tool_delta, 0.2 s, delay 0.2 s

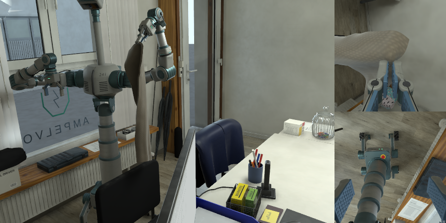R -688 366 1705, 0 100 0, -96 0 27, 96. L -140 63 1475, -36 60 -71, -45 -78 -43, 4. Base. Camera 1539, -1 27 96, 100 4 0

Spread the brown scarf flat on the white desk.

R499500500 L500500499500500500503 B426585472
